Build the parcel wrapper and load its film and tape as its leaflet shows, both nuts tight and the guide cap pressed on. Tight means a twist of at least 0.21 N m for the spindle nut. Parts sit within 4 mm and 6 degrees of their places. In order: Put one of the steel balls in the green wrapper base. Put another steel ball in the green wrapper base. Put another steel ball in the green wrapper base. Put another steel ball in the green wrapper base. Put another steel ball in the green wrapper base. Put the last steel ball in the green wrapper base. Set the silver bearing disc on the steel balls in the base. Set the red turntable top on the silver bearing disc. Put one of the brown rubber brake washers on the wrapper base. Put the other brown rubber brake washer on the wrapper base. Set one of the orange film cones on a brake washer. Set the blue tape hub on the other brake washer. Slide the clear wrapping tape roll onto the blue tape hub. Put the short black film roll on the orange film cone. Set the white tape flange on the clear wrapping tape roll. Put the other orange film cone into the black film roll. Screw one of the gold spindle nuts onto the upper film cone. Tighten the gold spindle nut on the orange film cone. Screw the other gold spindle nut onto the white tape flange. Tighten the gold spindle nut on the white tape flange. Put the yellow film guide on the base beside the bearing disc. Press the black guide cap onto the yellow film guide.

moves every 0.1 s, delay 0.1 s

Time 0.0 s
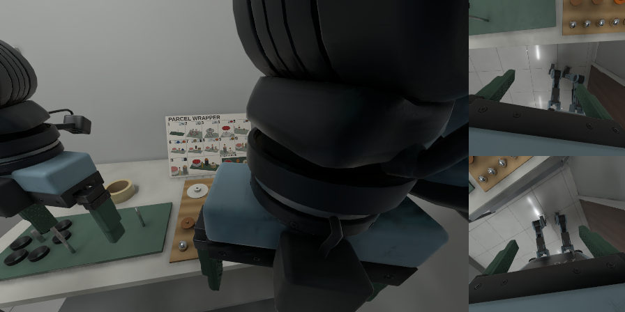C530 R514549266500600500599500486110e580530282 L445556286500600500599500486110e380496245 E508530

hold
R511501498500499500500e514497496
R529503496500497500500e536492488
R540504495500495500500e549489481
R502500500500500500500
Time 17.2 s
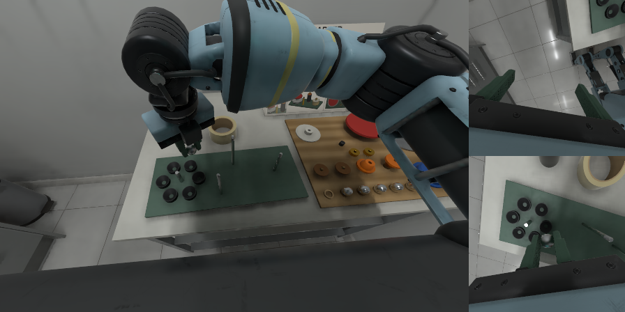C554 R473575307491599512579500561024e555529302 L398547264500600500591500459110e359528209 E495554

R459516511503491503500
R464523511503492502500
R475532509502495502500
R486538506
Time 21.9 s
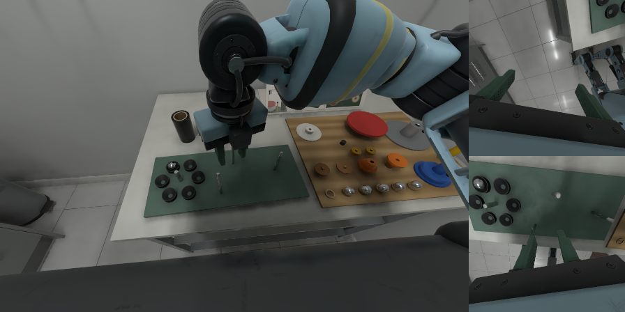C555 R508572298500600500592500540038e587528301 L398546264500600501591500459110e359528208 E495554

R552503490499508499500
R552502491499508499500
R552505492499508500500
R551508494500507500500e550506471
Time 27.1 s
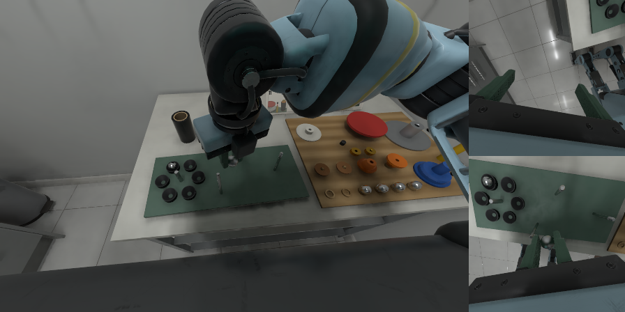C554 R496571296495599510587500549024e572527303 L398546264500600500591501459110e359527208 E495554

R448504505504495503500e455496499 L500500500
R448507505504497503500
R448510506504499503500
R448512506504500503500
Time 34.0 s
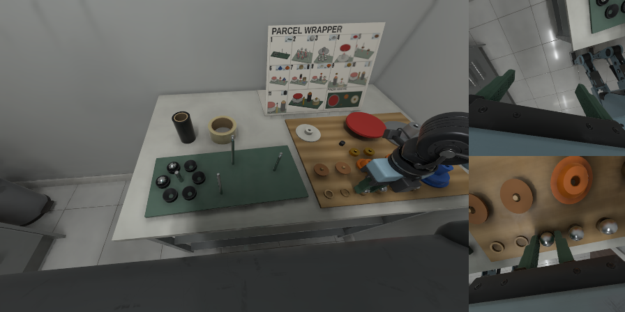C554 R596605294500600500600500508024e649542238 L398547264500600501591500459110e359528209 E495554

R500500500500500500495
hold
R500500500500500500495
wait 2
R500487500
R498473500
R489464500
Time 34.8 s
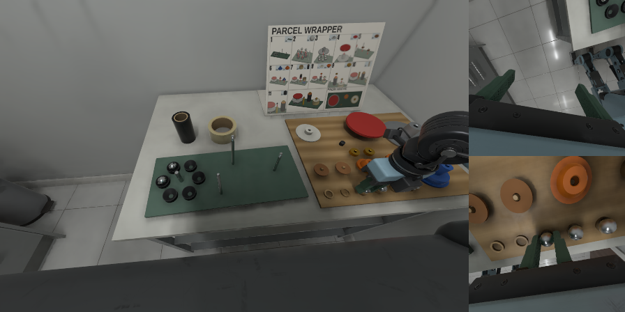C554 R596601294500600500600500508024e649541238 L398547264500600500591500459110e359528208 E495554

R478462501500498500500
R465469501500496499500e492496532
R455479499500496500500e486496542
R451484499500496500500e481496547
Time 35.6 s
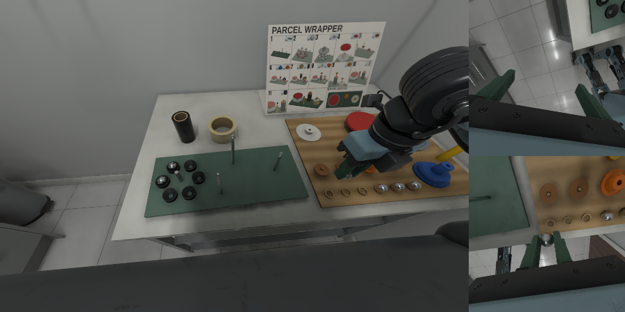C554 R563580293501600500598499518024e633537272 L398546264500600501591501459110e359527208 E495554

R451485501499495500500
R451486501500495500500e456487539
R451488502500495501500e455487533
R450491504500494501500e453490530
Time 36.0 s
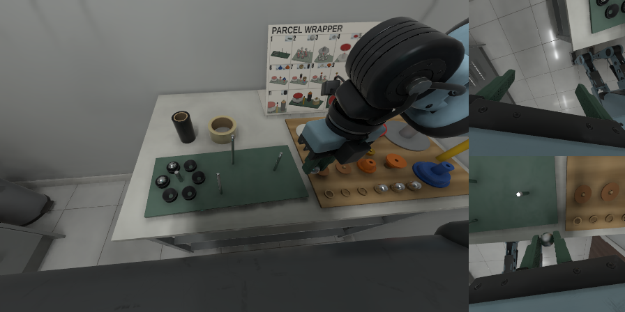C555 R542574293501600500597499526024e615532289 L398547264500600500591501459110e359527208 E495554

R449495507500492501500e451493527
R450498508500492500500
R449497509501492500500
R449499510501491501500
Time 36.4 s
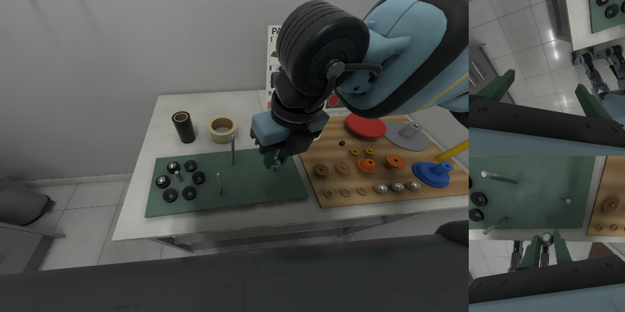C555 R520572296501600499593499536024e593530300 L398547264500600500591501459110e359528208 E495554

R449500511500491501500
R450500511500491500500
R450501512500492500500e452495504
R451504514501492501500
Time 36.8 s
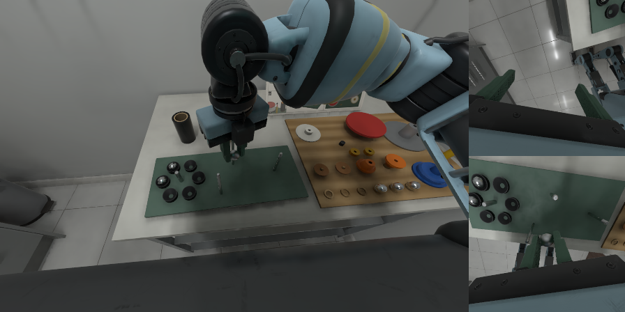C555 R498572301501600499588499548024e571530303 L398547264500600500591501459110e359528208 E495554

R452507517501493501500
R456513521500494501500
R459517524500496501500
R467528520501497501500
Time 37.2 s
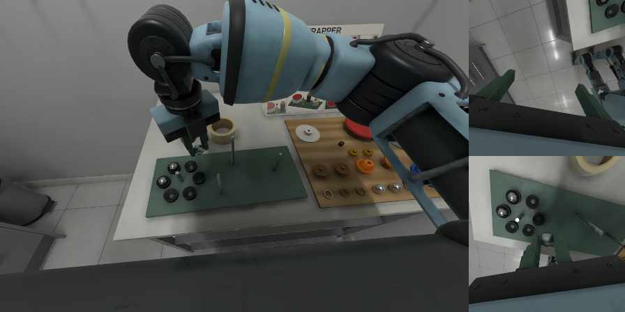C554 R478576309501600499583500556024e551532302 L398548264500600500591500459110e359529209 E495554

R476539515501498500500
R487548511
R496549507
R501539503
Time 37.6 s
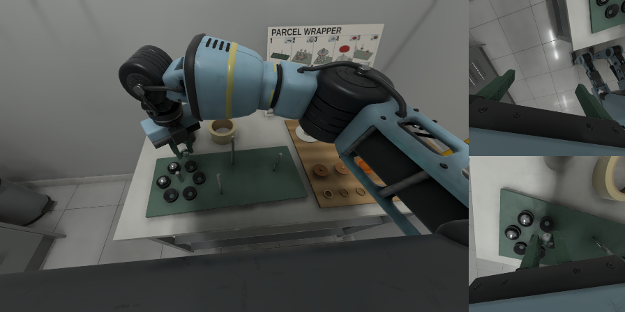C554 R468594314501600499581499558024e544542301 L398548264500600501591500459110e359529209 E495554

R501525501
R501512500
hold
hold
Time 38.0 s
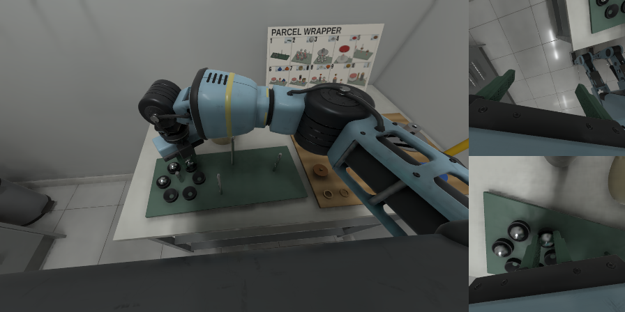C554 R469603315501600500581500558024e544546300 L398548264500600501591500459110e359529209 E495554

hold
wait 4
R501500500500500500514
R501500500500500500508
hold
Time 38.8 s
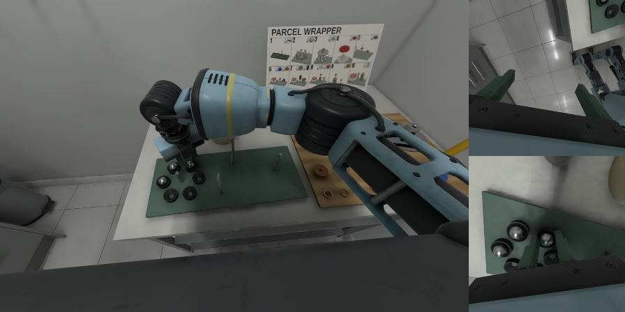C554 R469603315501600500581500558034e544546301 L398548264500600501591500459110e359529209 E495554

hold
hold
hold
R500488499
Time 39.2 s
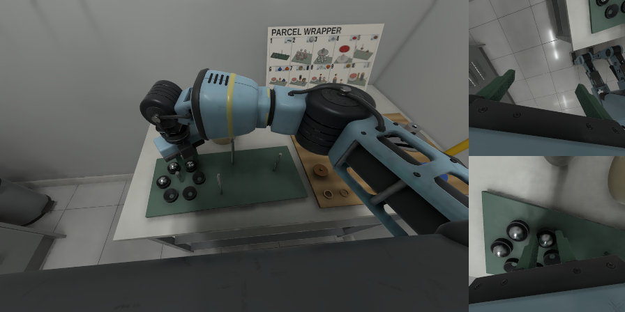C554 R469603315501600500581500558032e544546301 L398548264500600501591500459110e359529209 E495554

R501474499
R501461499
R502454498500500500505
R510455493500501500500
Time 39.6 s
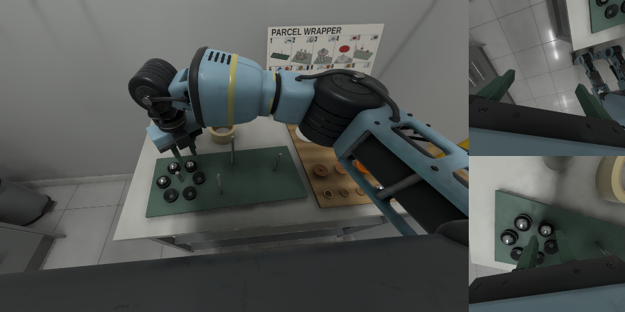C554 R469588314500600500581500558037e545538301 L398548264500600501591500459110e359529209 E495554

R519461487500503500500
R530473481500505500500
R538483477500506500500
R544491478499507500500
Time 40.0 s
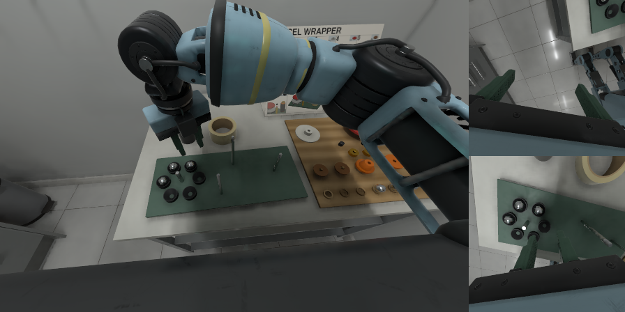C554 R481575307500600501585500553037e558531303 L398548264500600501591500459110e359529209 E495554

R547496481499508500504
R548500484499508499500
R549501486499508499500
R549501488499507500497e549500494
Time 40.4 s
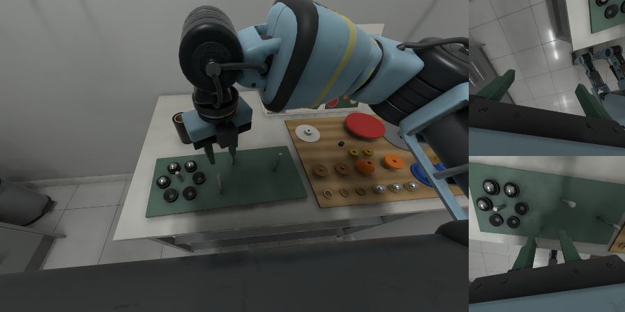C554 R502574299500600500590500543041e578532303 L398548264500600501591500459110e359529209 E495554

R549500489500507500500
R549500489500508499500
R548499490499508499500
R548502492499507499500
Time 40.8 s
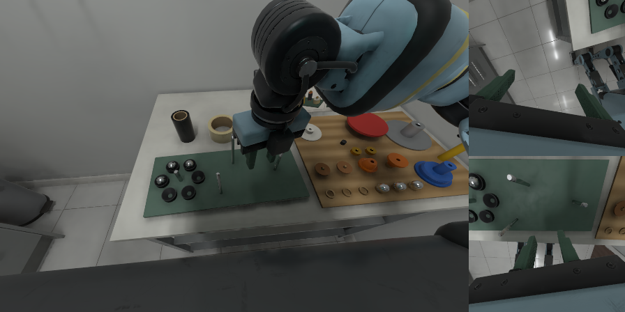C554 R523571294500600500595500532038e599530297 L398545264500600501591500459110e359527208 E495554

R549503494499507500500e548503475
R550505495499505500500
R550507498500504500500
R550510499500504499500
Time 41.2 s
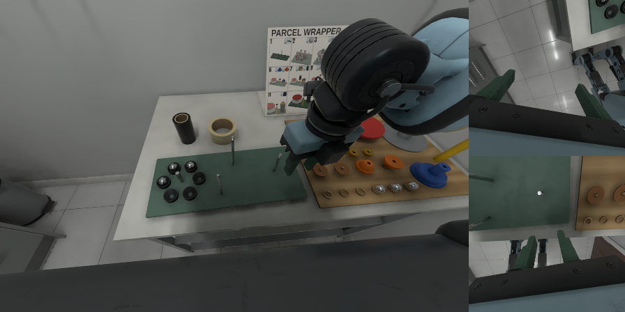C554 R544576293500600500597500524038e620535285 L398548265500600500591500459110e359529209 E495554

R549508500500504499500
R548508501499503500500
R547507503500503500500
R547508502500504499500
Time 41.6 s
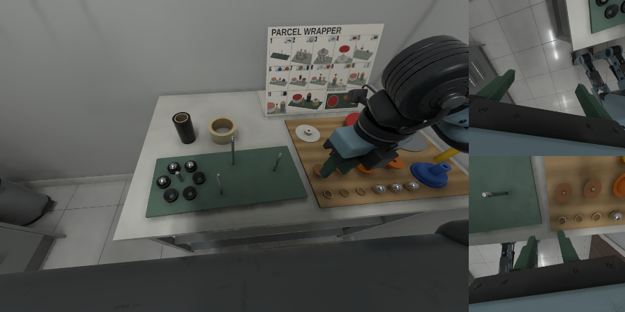C554 R565579293500600500598501519038e637539267 L398548264500600501591500459110e359529209 E495554

R548509501500504499500
R549509501500504500500
R550509501500504500500
R549509501500504499500
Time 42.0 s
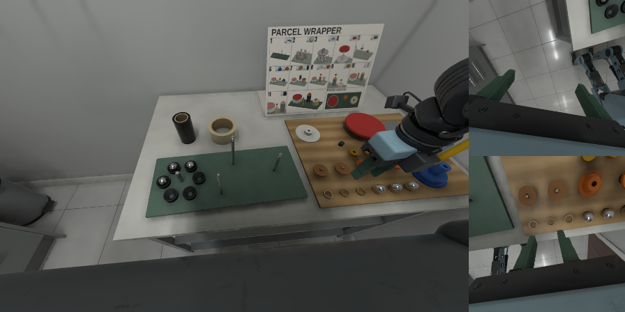C554 R586583294500600500599501513038e647540247 L398548264500600501591500459110e359529209 E495554

R548510503500504499500
R544517503500503500500
R538525502500503500500e505503473
R526535501
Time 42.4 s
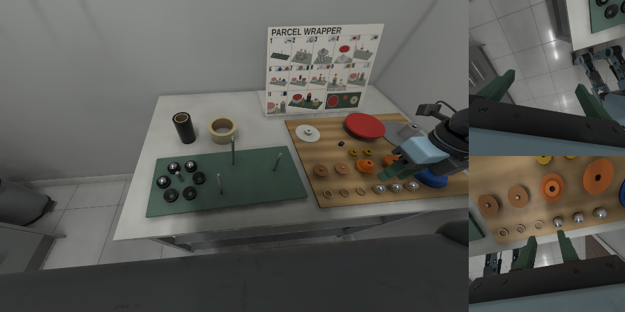C554 R605590295500600499600500508038e650539232 L398547264500600501591500459110e359528209 E495554

R514541500
R505535500
R501524499
R500512500
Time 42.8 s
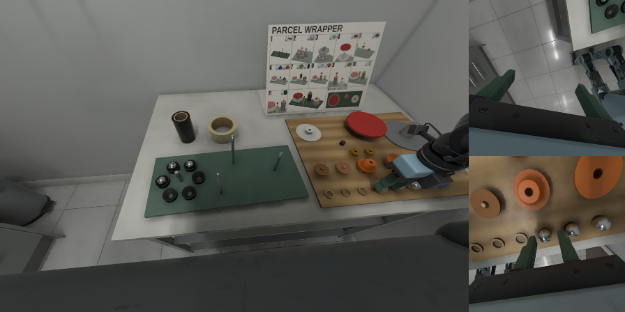C554 R609604294500600499600500508038e650539230 L398546264500600501591500459110e359527208 E495554

hold
hold
hold
R500500500500500500495
hold
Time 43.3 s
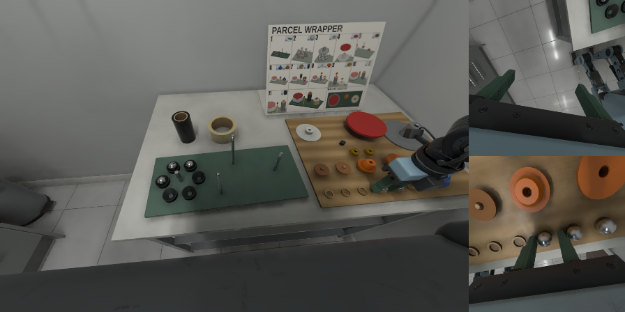C554 R609605294500600500600500508034e651539230 L398546264500600501591500459110e359528208 E495554

R500500500500500500495
hold
R500500500500500500495
hold
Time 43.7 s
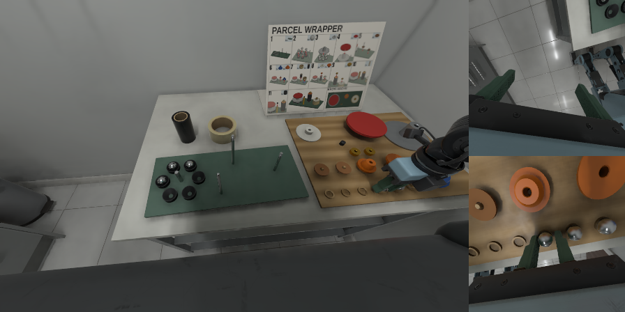C554 R609605294500600500600500508025e651539230 L398546264500600501591500459110e359528208 E495554

R500500500500500500495
hold
R500500500500500500495
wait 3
R500487500
R498474500
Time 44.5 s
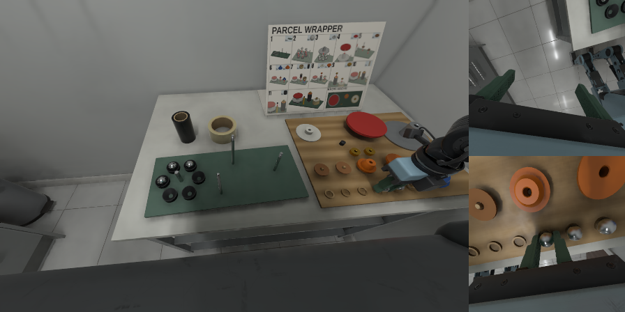C554 R609604294500600499600500508024e651539230 L398546264500600501591500459110e359528208 E495554

R488464500
R477462500500499500500
R465470499500497500500
R455481498500496500500
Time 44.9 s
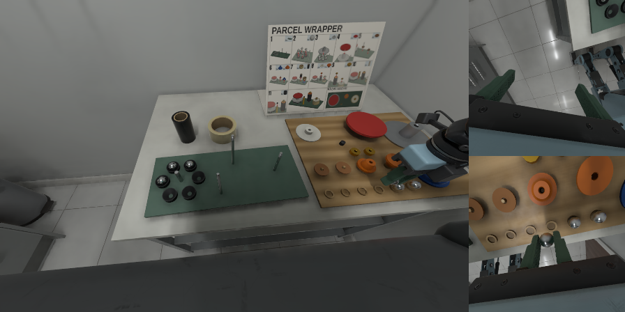C554 R602589294500600500600500509024e650539235 L398546264500600501591500459110e359527208 E495554

R451487498500496500500
R451488497500496500500
R451487498500496500500e482502547
R451487499499496500500e479499549
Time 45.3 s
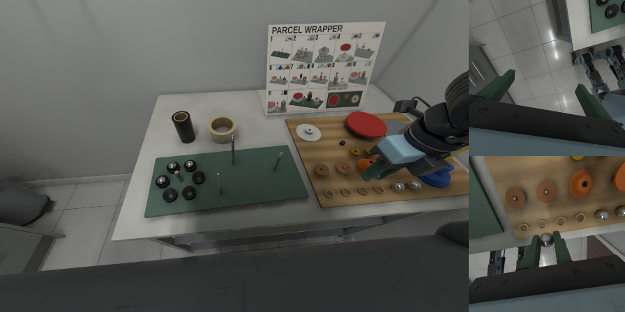C554 R581583293501600501599499515024e644541254 L398546264500600500591501459110e359527208 E495554

R451487500499496500500
R452487499500496500500
R452486500500496501500
R453488500500496501500
